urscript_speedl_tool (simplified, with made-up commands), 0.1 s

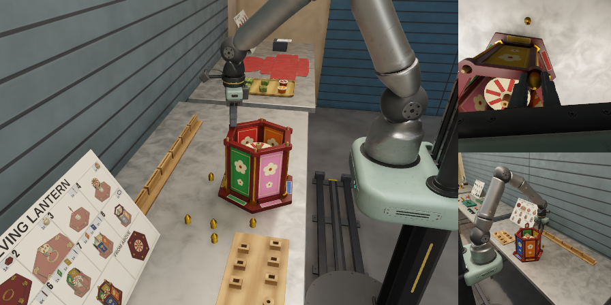R 11 478 990, -1 100 0, -6 0 100, 18. Base. Camera 1514, 0 52 86, 100 0 0

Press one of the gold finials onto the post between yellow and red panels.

speedl(in_tool([0.000, 0.000, 0.000, 0.00, 0.00, 0.00]), a=5)
rq_move(255)
set_base([0.000, 0.000, 0.00])
